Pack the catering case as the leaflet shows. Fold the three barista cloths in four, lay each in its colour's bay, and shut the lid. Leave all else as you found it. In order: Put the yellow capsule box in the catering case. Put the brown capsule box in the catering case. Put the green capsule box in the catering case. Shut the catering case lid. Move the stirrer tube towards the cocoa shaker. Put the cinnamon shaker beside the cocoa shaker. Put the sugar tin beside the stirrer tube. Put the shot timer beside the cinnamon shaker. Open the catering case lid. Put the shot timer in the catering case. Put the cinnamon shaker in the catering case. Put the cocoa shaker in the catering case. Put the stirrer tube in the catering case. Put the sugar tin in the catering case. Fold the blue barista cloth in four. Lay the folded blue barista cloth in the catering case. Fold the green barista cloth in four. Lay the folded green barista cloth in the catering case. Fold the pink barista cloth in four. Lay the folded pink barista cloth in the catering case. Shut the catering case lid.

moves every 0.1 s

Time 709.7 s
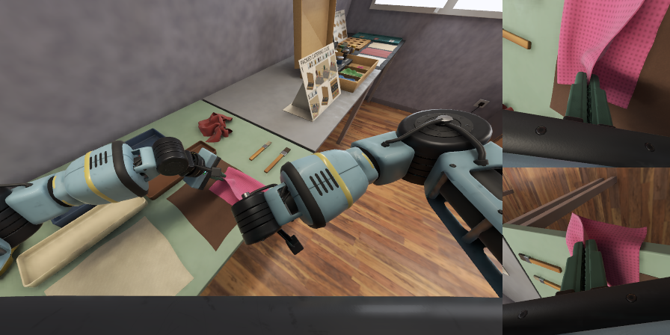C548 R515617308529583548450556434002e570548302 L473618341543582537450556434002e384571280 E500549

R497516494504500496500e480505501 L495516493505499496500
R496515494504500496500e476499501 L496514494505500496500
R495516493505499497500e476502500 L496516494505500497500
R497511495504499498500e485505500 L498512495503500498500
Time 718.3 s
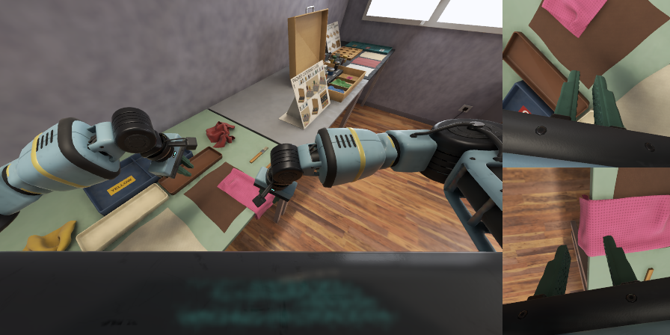C548 R512627326489598518411483542040e592554305 L448605338519594529484533407017e374568282 E500549

R500502504499513510500 L497498493497495501500
R500503504499513510507 L496498493496495502500
R502507503502509511500 L497498494496495502500
R505510504506504512509 L497498494496495501504
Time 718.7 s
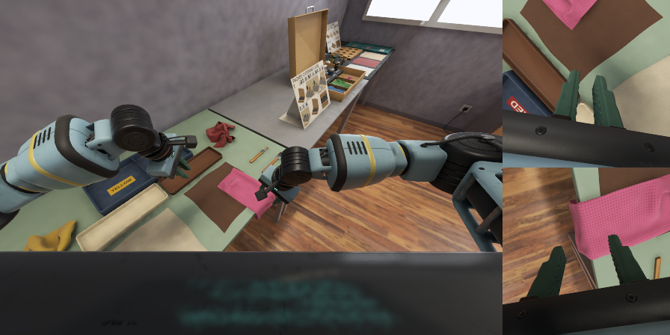C548 R512628328478595520424470558051e599559301 L447604335515595526491527404017e374568283 E500549

R507513504509502513500 L497498493496495501500
R508515503510501513509 L497498493496495502500
R508515502510500513500 L497498493496496502500
R509515503511500514508 L497498494497496501500
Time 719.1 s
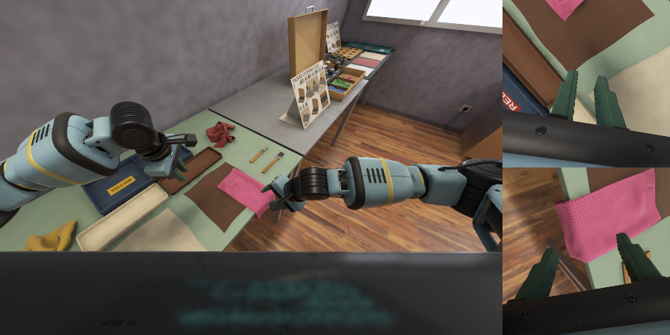C548 R515635329459584534435447554069e610568292 L445603332510597520498521402021e374567283 E500549

R509515503511500514500 L496498494497495501500
R510516502511500513509 L497498494496495502500
R510516502511500513500 L497498494496495502500
R509516502511500514506 L497498494496495501500
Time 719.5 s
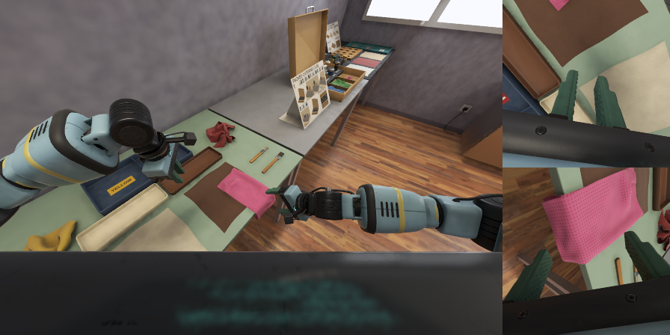C548 R520642331443568547448426543086e619578279 L444602329507598516506516401021e374566284 E500549

R506516502511500514500 L497497493496495501500
R504518501511500513504 L496497493496495502500
R502519501511500513500 L497498493496496502500
R500519501511500513505 L498499494497496501500
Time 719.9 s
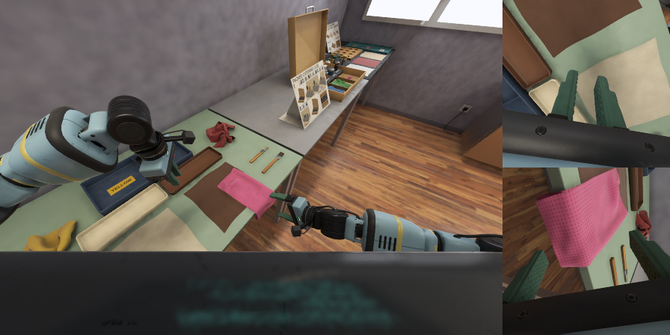C548 R521648331432549555462413531096e620594263 L442601326504599511512511401021e375566284 E500549

R500519501510500512500 L498499494497495501500
R501518501510501512504 L497498494496495501500
R502519501510501512500e463545452 L497497494496496501500
R503521500510501512505 L497498493496496502500e498492501
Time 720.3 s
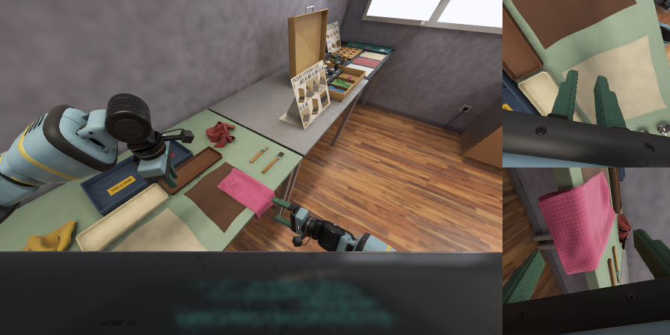C548 R521656331425527560479404517105e608613244 L441601324502600506519506402021e375565285 E500549

R503522500510501513500 L497498493496495502500e498489500
R502521501511501514500 L497497493497495501500e498491500
R501515500508501510500 L497499495498496501500e498495500
R500507499503500504500
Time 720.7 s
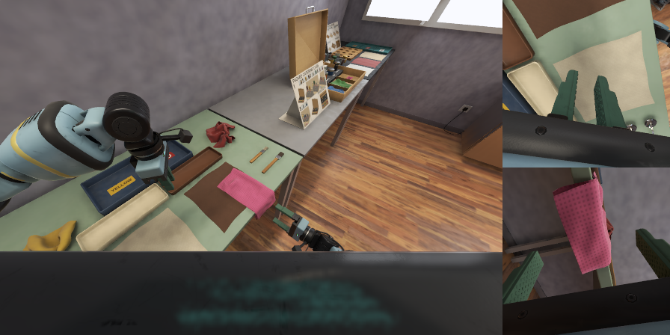C548 R523666331423503563498400502110e590625236 L440600321500600501525502403021e374562285 E500549

R500498501501500501500
R500499500 L500499500
L500500500499500500500
hold
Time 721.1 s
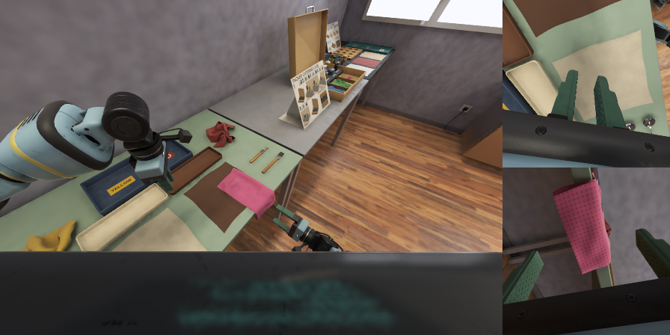C548 R523666331423500563500400501110e589624236 L440600320499600500526501404021e374561285 E500549

R498500502
R493501506
R488501510
R486501512501500500500
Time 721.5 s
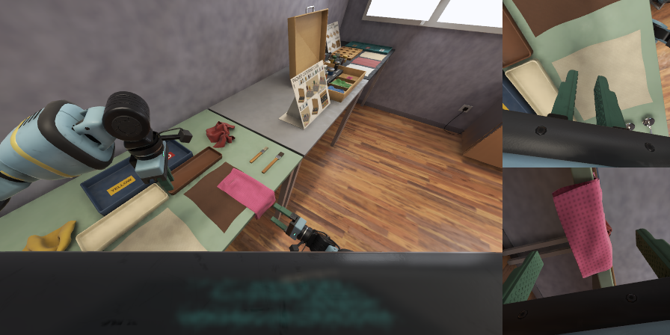C548 R520666333423500563500400501110e587625238 L440600320499600500526500403021e374561285 E500549

R485500513
R485499513
R485498513500499499500
R486499512
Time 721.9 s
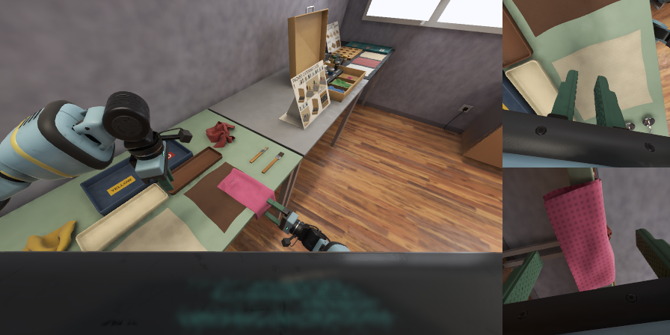C548 R514666339422500563500400500110e582626244 L440600320499600500526500403021e374561285 E500549

R485499512500500500500
R485499513
R486499511
R492499507
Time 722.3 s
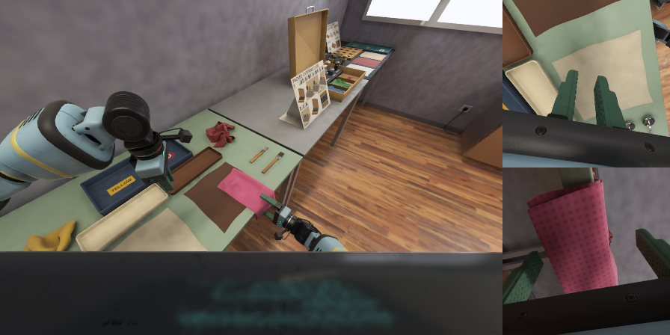C548 R508666344422500563500400500110e576626249 L440600320499600500526500403021e374561285 E500549

hold
hold
hold
hold
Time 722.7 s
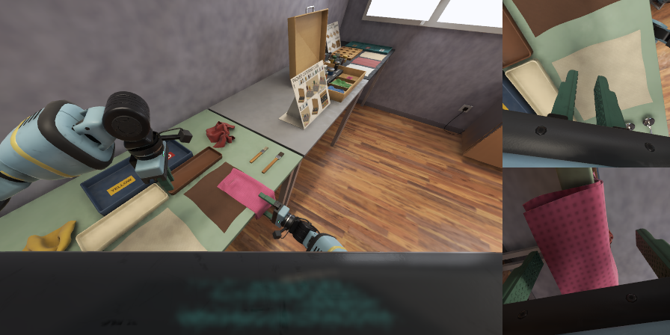C548 R506666345422500563500400500110e576626250 L440600320499600500526500403021e374561285 E500549

R500498500
R500495499
R500494499
R500494500
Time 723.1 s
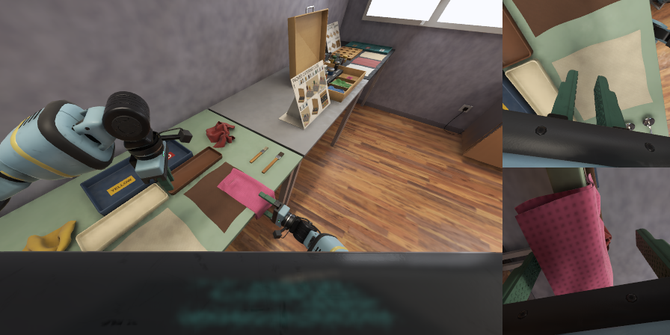C548 R506664345422500563500400500110e577626249 L440600320499600500526500403021e374561285 E500549

R500495500
R500495500
R501495500
R501496499
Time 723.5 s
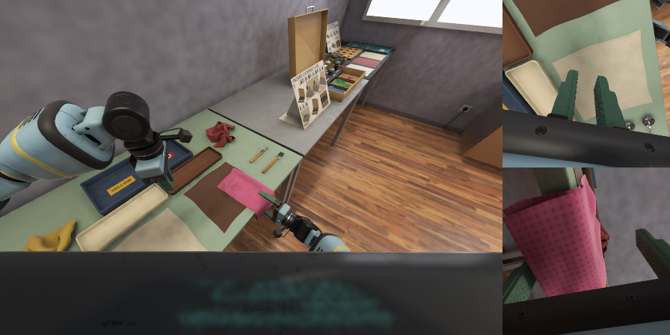C548 R507661345422500563500400500110e579625249 L440600320499600500526500403021e374561285 E500549

R502497498
R503498497
R503499496
R504499496500500500497
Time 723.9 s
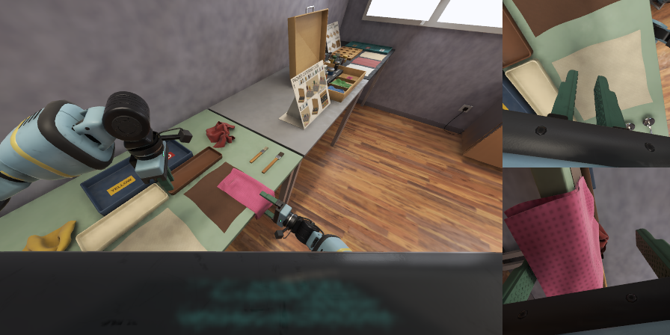C548 R508661343422500563500400500109e580625247 L440600320499600500526500403021e374561285 E500549

R505499497
R505499497
R504499497
R504499497500500500496
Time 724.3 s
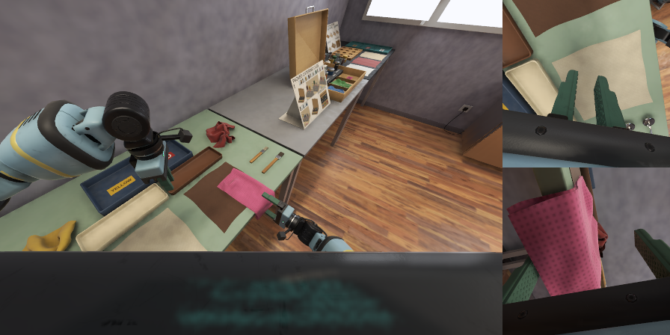C548 R510660342422500563500400500103e582625245 L440600320499600500526500403021e374561285 E500549

R504499496
R504499496500500500497
R504498497
R504499497500500500497
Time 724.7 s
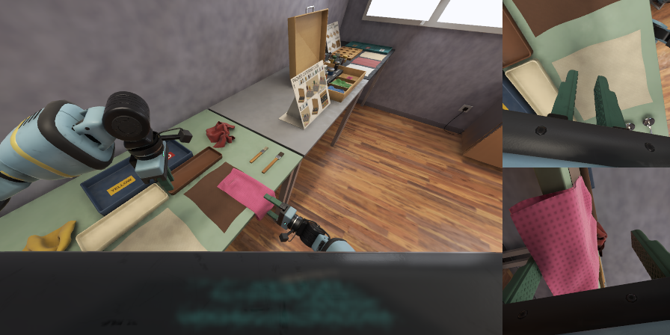C548 R511660340422500563499400500100e584625244 L440600320499600500526500403021e374561285 E500549

R504499497
R504499497500500501494
R505499497
R505500497500500500491
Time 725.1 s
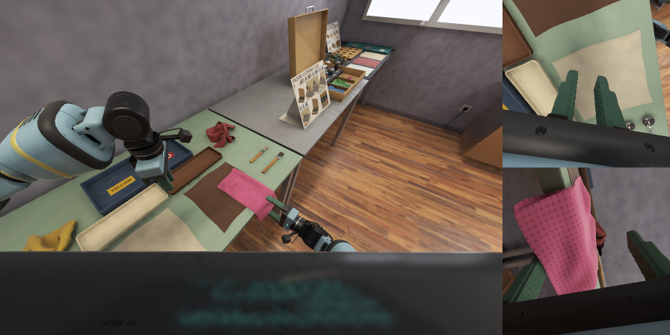C548 R513659339422500563500400500091e586625242 L440600320499600500526500403021e374561285 E500549

R504499497
R504499497500500500489
R504499497
R504499496500500500483
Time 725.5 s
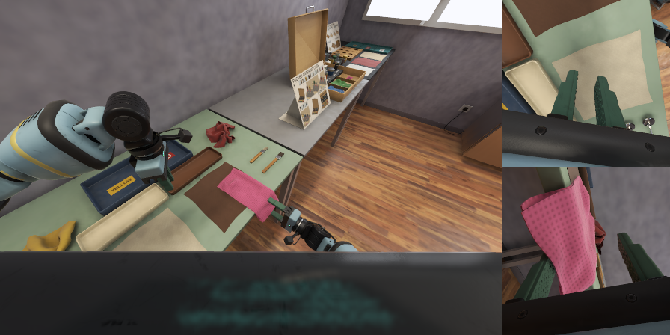C548 R515659338422500563500400500071e588624241 L440600320499600500526500403021e374561285 E500549

R504499496
R505499497500500500472
R505498497
R504498497
